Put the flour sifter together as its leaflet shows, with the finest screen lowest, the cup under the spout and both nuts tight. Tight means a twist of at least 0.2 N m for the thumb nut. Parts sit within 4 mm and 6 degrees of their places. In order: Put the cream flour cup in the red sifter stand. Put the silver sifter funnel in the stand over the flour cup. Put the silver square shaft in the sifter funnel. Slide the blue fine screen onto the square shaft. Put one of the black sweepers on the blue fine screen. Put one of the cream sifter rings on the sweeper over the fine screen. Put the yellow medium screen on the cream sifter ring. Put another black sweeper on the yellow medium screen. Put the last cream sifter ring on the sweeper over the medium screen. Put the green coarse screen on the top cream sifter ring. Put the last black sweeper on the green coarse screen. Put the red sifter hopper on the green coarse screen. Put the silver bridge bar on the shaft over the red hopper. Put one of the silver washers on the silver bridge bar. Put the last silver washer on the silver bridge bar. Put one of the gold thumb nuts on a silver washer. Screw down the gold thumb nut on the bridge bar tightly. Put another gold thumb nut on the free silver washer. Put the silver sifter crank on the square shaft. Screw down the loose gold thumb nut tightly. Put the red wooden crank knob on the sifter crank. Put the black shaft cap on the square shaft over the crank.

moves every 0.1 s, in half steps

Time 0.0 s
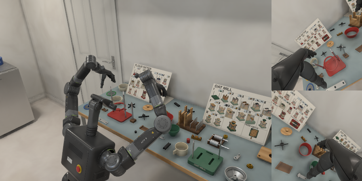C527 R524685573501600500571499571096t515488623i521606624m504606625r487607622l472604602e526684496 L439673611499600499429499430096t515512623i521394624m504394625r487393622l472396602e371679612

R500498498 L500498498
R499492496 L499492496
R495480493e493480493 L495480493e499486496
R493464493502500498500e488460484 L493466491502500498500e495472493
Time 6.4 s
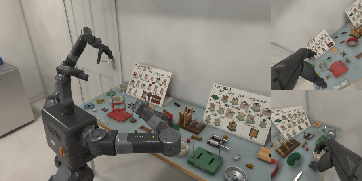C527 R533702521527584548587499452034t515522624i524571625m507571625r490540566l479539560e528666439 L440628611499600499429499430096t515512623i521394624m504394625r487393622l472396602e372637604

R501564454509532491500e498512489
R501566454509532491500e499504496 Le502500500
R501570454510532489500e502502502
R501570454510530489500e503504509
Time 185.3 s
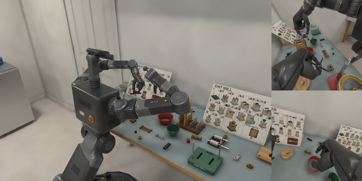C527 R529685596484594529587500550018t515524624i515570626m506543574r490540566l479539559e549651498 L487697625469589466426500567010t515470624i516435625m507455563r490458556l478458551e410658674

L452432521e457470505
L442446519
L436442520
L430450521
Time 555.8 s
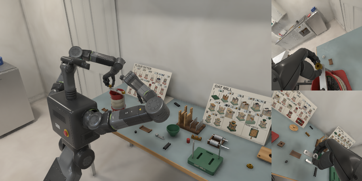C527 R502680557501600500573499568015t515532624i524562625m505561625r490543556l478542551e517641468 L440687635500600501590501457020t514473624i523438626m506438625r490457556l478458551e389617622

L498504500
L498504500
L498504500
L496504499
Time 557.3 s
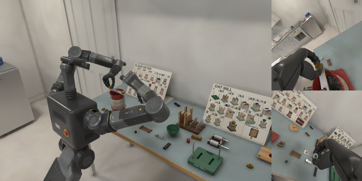C527 R502680557501600500573499568015t514532624i524562625m505562625r490543556l478542551e517641468 L440689635500600501581501441020t514473624i523438625m506438625r490457556l478458551e388618623

L496500501500558500500e467488503
L498500502500568500500
L498502500500574500500
L498500500500574500500
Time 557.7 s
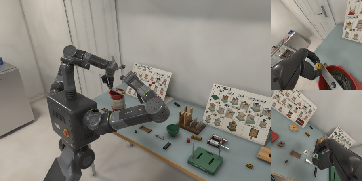C527 R502680556501600500573499568015t514532624i524562625m505562625r490543556l478542551e517641468 L440690634500600501543501410020t515473624i523438625m506438625r490457556l478458551e379616625

L498500500500574500500e438504519
L498502500500574498500
L498500500500574498500
L498500500500574500500e425526525
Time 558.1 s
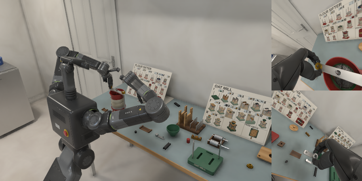C527 R502680557501600500573499568015t514532624i524562625m505562625r490543556l478542551e517641468 L440690635501600501491501400020t515473624i523438625m506438625r490457556l478458551e365619629

L498502500500574500500
L498500500500574500500
L498500500500574500500e424544522
L498502500500574500500
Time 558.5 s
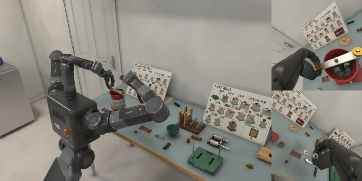C527 R502680557502600500573499568015t514532624i524562625m505562625r490543556l478542551e517642468 L440690635501600501442501419020t515473624i523438625m506438625r490457556l478458551e350626633

L498502500500574500500
L498502500498576500500e441552513
L496502499498574500500
L496500499498574500500
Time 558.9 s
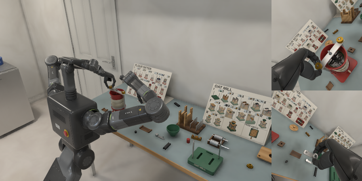C527 R502680557502600500573499568015t514532624i524562625m505562625r490543556l478542551e517642468 L440690635501600500408501460020t515472624i523437626m506437625r490457556l478458551e339636636

L498502500498574500500
L498502500498574500500e492534513
Rt502511497m500494497 L498502500498574500500
L498502500498574500500
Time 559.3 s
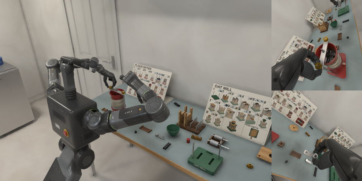C527 R502680557502600500573499568015t515532624i524562625m505561625r490543556l478542551e517641468 L440690635501600500401501513020t515472624i523437626m506437625r490457556l478458551e337643638

L498502500498574500500
L498502500498572500500e538516514
L498502500498564500500
L496502499500554502500
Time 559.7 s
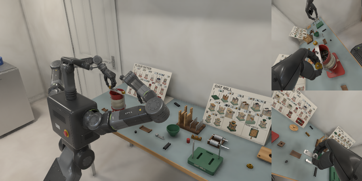C527 R502680557502600500573499568015t516532624i524562625m505561624r490543556l478542551e517642468 L440690635501600499418502557020t515472624i523437626m506437625r490457556l478458551e344647641

L496500499500542502500
L496500499498530502500
L496502499498516502500
Rt500511497m500496499
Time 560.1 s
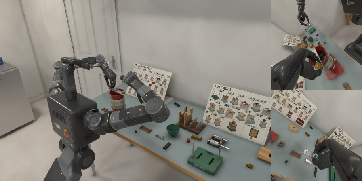C527 R502680557502600500573499568015t516532624i524562625m505561624r490543556l478542551e517642468 L440690635501600499430501571020t515472624i523437626m506437625r490457556l478458551e349649643

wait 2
Lt501494499i499505499m500502500
Lt501500500i500500501m500501500
Lt500501500i500499500m500499500
Lt500502500i500499500m500498500
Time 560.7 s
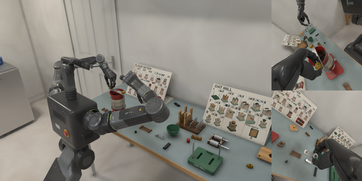C527 R502680557502600500573499568015t515532624i524562625m505562625r490543556l478542551e517642468 L440690635501600499430501571022t515473625i524436627m506436625r490457556l478458551e349649643

Lt500502500i500498499m500498500
Lt500503500i500497500m500497500
L498498498500500500500t500504500i500493499m500494500r500502504l501502502
Lt500503500i500495500l501503503
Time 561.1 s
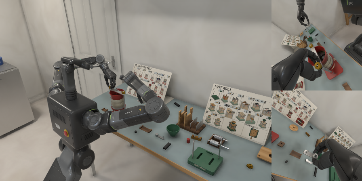C527 R502680557502600500573499568015t515532624i524562625m505562625r490543556l478542551e517642468 L439690635500600498430501571029t515476624i524432626m506432625r490457556l478459551e349649643

Lr500502507l500502505
Lm500499500r500500504
L500498500500494500500r500500504l500500503
L498498500500480500500e485492496
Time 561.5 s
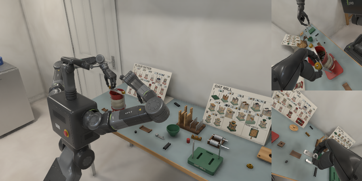C527 R502680557502600500573499568015t515532624i524562625m505562625r490543556l478542551e517642468 L440690635500600498429501571034t515478624i524429626m506429625r490459563l478461556e349649643

L498496500500464500500r500500502l500500502
L498496498500450500500r500500502l500500502
Rt500511497m500494498 L498498498502434500500
L498498498502420500500r500501502l501500502e452478482
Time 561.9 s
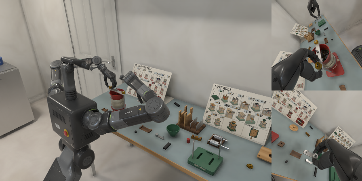C527 R502680557502600500573499568015t515532624i524562625m505561625r490543556l478542551e517642468 L439690635500600499409500542034t515478624i524429626m506429625r490459565l478461559e342647641

L498496498500412498500
L499496496500412498500
L498498498500414500500e493460481
L500498498500414500500
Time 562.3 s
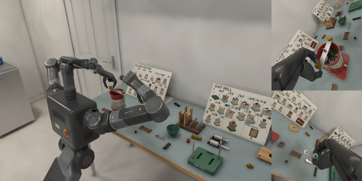C527 R502680557502600500573499568015t515532624i524562625m505561625r490543556l478542551e517641468 L439690635501600500402501481034t515478624i524429626m506429625r490460566l479461560e337640637

L500498498500412500500e528464492
L500498498500410500500
L500498498500404500500
L502498500500402500500e586434481
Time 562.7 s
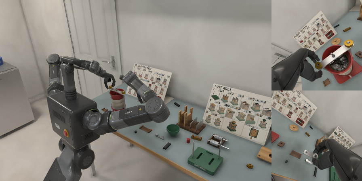C527 R502680557502600500573499568015t515532624i524562625m505561625r490543556l478542551e517642468 L439690635501600500433501426034t515478624i524429626m506429625r490460566l479461560e345631635

L502498498500402500500
L500498498500402502500
L500500498500402502500e604456468
L500498498500402502500t500499500
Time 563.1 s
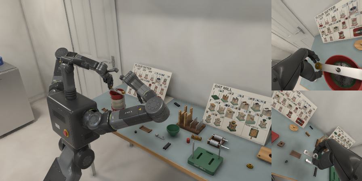C527 R502680557502600500573499568015t515532624i524562625m505561625r490543556l478542551e517641468 L440690634502600501497501400034t515478624i524429626m506429625r490460566l479461560e365620630

L498498498500402502500
L498500498500402502500e587484465
L498500500500404502500
L498498500500414500500e560498477
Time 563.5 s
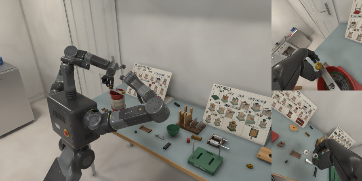C527 R502680557502600500573499568015t515532624i524562625m505561625r490543556l478542551e517642468 L440690634500600502562501422033t515477624i524429626m506429625r490460566l479461560e382617624

L498498500500430500500
L498498500500446500500
L496500499498462500500
L496500499498480500500
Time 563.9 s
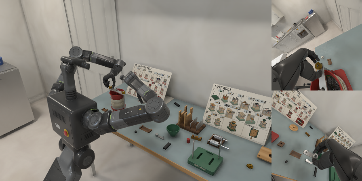C527 R502680557502600500573499568015t515532624i524562625m505561625r490543556l478542551e517641468 L440690634499600501589501454033t515477624i524429626m506429625r490460566l479461560e389618623

L498498500500492500500
hold
hold
L496498499
Lt500495500i500507500m500505500
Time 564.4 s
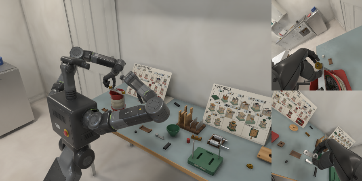C527 R502680557501600500573499568015t515532624i524562625m505561625r490543556l478542551e517641468 L440690634499600501590501457033t515477624i524429626m506429625r490460566l479461560e390619623

hold
Lt500495500i500507500m500505500
Lt500495500i500507500m500505500
Lt501500500i500502499m500505500
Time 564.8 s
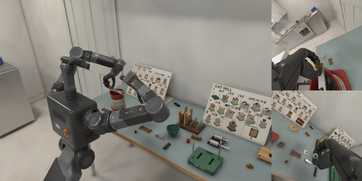C527 R502680557501600500573499568015t515532624i524562625m505561625r490543556l478542551e517641468 L440690634499600501590501457022t515472625i524435626m506435626r490460566l479461560e390619623

Lt500501500m500505500
L498498500500506500500t500496499i499505499m500501499
L498498500500516500500t501491498i499508499m500502499r500500498l500500499
L498498500500528500500t501489497m500503498r500500497l500500497
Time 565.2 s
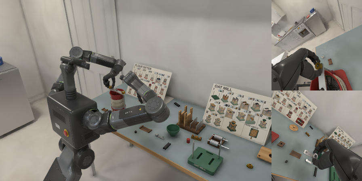C527 R502680557501600500573499568015t515532624i524562625m505561625r490543556l478542551e517641468 L440690634499600501588501453021t515472625i524437626m506436625r490460566l479461560e389618623

L496498499500542500500i499507498
L496498499500556498500r500500497l501500497e467488503
L496498499500568498500t500491498r500500497l501500497
L496498499500576500500
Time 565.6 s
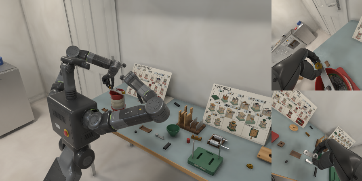C527 R502680557501600500573499568015t515532624i524562625m505561625r490543556l478542551e517641468 L440690634500600502564501423020t515472624i524437626m506437625r490460562l480461556e383616624

L498498500500580500500r500500497l500500498
L498498500500582500500t500490498i499507498r500500497l500500498e432504520
L496498499500582500500
L496498499500580500500r500499498l500499498
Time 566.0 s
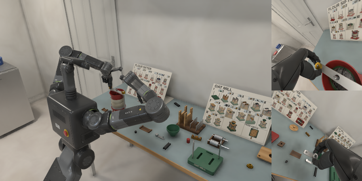C527 R502680557501600500573499568015t515532624i524562625m505561625r490543556l478542551e517642468 L440690634500600501511501401019t515472624i524437626m506437625r491460559l479461553e369618628

L496498499500582500500t500489497m500504499r499499498e417528527
L496498501498582500500t500488497i498508498
L496498501498582500500m500505498r499499499l500499499
L498500500500580500500r500499499e420552522
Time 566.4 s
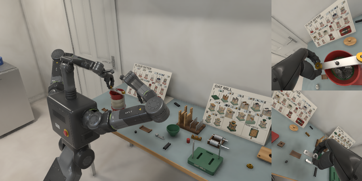C527 R502680557501600500573499568015t515532624i524562625m505561625r490543556l478542551e517641468 L439690634501600500453501412019t515471624i524437626m506437625r490459557l479460552e352626633

L498500500500580498500t500488497i499509497l500499499
L498498500498580500500r500499499
L498498500498582500500e447552512
L498498500498582500500
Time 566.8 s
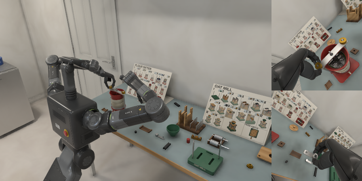C527 R502680557502600500573499568015t515532624i524562625m505561625r490543556l478542551e517642468 L439690635501600500412501452019t515471624i525437626m506437625r490458556l478459551e339636636

L498498500498580500500
L498498500498580500500
L498498500498582500500e508530513
L498498500498582500500
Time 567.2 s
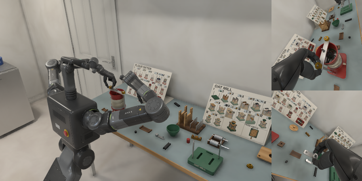C527 R502680557502600500573499568015t515532624i524562625m505561625r490543556l478542551e517642468 L439690635501600500400501509019t515471624i525437626m506437625r490458556l478459551e337644639

L498498500498580500500
L498498500498576500500
L498498498498568502500e546508513
L498498498498554502500
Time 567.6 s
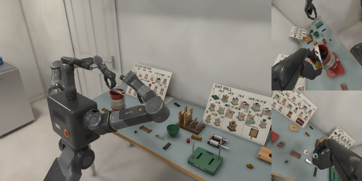C527 R502680557502600500573499568015t515532624i524562625m505561625r490543556l478542551e517642468 L440690635501600500419501559019t515471624i525437626m506437625r490458556l478459551e345648642

L498498498498540502500
L498498500498526500500t501492498i498507498m500504499r500499499
Lr500499500
hold
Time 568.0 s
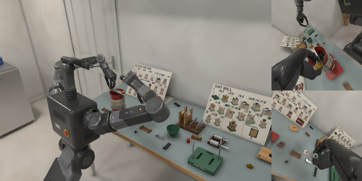C527 R502680557502600500573499568015t515532624i524562625m505561625r490543556l478542551e517642468 L440690635501600498433502574019t515471624i524437626m507437625r490457556l478459551e350649643

Lt500491498i499508498
hold
Rm500494497 Lt500493499i499506499m500503499
Lt500498499i499502499m500501499
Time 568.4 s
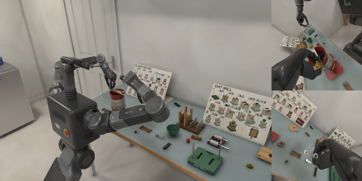C527 R502680557502600500573499568015t515532624i524562625m505561625r490543556l478542551e517642468 L440690635500600498432502574019t515471625i525437626m507436625r490457556l478459551e350649643

Lt500501500i499499500m500499500
Lt500501500i500499500m500499500
Lt500502500i500498500m500498500
Lt500502500i500498500m500498500
L498498498t500505500i499494499m500495500r500500501l500500501
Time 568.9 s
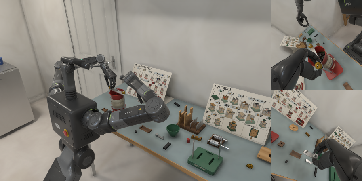C527 R502680557502600500573499568015t515532624i524562625m505561625r490543556l478542551e517642468 L440690635500600498432501574025t515474625i524434626m507434625r490457556l478459551e350649643

Li499494499m500495500r500501502l500501503
Lr500502506
Li500499500r500501504l501502505
Ll500500503
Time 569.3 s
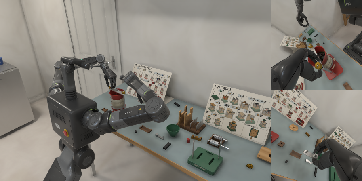C527 R502680557502600500573499568015t515532624i524562625m505561625r490543556l478542551e517642468 L440690635500600498432501574033t515477625i524429625m507429626r490459561l479460555e350649643

L498498498500490500500r500502503l500500503
L498498500500474500500r500502504l500500503
L498498500502456500500l500500502e465490490
L496496497502442500500r500500502
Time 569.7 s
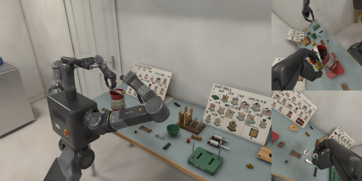C527 R502680557502600500573499568015t515532624i524562625m505561625r490543556l478542551e517642468 L440690635500600499418501557033t515478625i524429626m507429626r490461565l478460558e346648642

L496496497500428500500r500499501l501501501
L498496498500416500500e452478482
L498498498500412500500
L499496496500412498500
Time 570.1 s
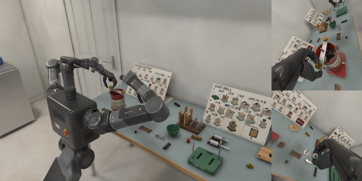C527 R502680557502600500573499568015t515532624i524562625m505561625r490543556l478542551e517641468 L439690635500600499400500501033t515478625i524429626m507429626r490460566l479461559e337644638

L500500498500414498500e495460483
L500498498500412500500
L500496498500410500500e535460493
L500498498500406500500
